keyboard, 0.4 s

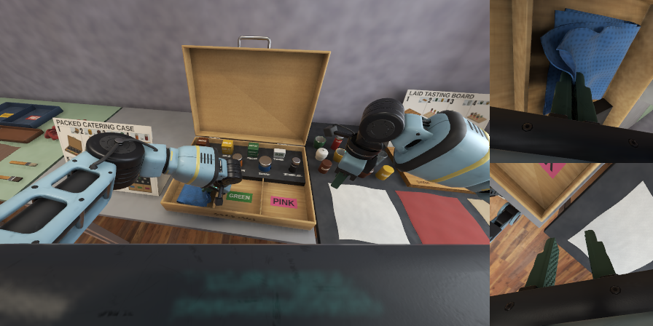R 281 402 286, 0 100 0, 62 0 79, 33. L -167 600 375, -58 80 16, -79 -60 11, 3. Base. Head 0 49. Camera 1437, 0 75 66, 100 0 0

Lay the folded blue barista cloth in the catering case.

L> z11
